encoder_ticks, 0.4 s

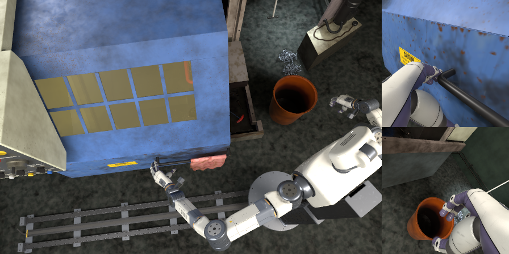R joints -50 28 44 126 59 -58 -18, 266 -464 941, -1 0 -100, 100 3 -1, 38, tips 15 21 125, 23 73 125, 6 73 125, -10 40 66, -22 39 60. L joints 69 85 -109 78 -116 -20 -103, 554 582 1014, 58 -48 -67, -78 -57 -26, 96, tips 15 12 123, 21 -104 125, 4 -106 125, -13 -107 122, -28 -104 102. Torso joints 830. Base. Camera 178 597 2565, 29 -16 -94, -57 -82 -4
1481,2362,2554,3480,2723,1384,1842,38,15,21,125,23,73,125,6,73,125,-10,40,66,-22,39,60,2838,3016,807,2933,724,1821,874,96,15,12,123,21,-104,125,4,-106,125,-13,-107,122,-28,-104,102,830,0,0,2048

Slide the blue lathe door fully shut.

1480,2362,2556,3476,2729,1385,1837,38,15,21,125,23,73,125,6,74,125,-10,40,65,-21,39,60,2835,3018,809,2946,735,1822,851,87,15,12,123,23,-91,128,4,-106,125,-13,-107,122,-28,-104,102,830,-8,-17,2048
